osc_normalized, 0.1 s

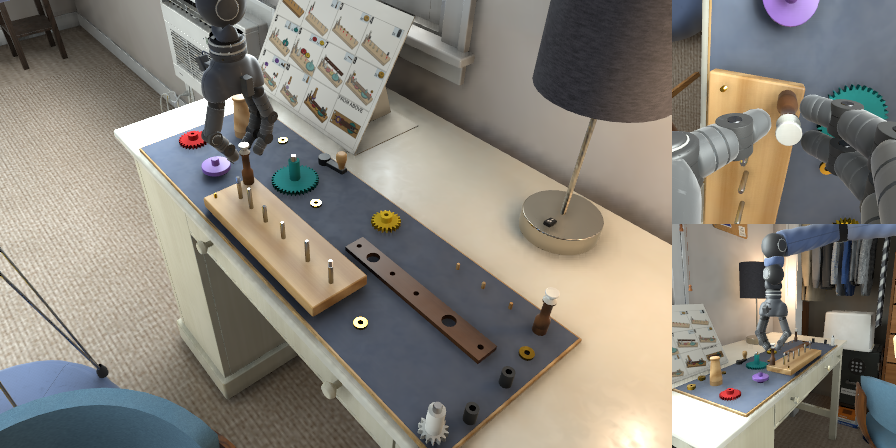R 637 -89 122, 0 0 -100, 95 31 0, 23, tips 0 -22 177, 15 21 178, -15 25 178. Base. Camera 402 -949 701, 33 67 -66, 89 -45 -1

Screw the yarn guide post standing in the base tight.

[0.000, -0.003, 0.005, 0.001, 0.001, 0.248, 0.74, 0.000, 0.000, 0.000, 0.000, 0.000, 0.000, 0.000, -0.006, -0.001, 0.000, 0.000, 0.000]
